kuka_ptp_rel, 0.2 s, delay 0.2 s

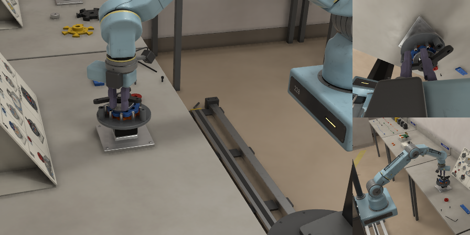R joints -1 53 10 71 -28 66 -55, 691 77 118, 0 0 -100, 76 -65 0, 18. Torso joints 531. Base. Camera 921 1213 743, -26 -83 -49, -96 29 2

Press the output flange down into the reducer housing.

PTP_REL {A1 0.01, A2 0.17, A3 0.00, A4 0.02, A5 0.04, A6 -0.23, A7 0.09}
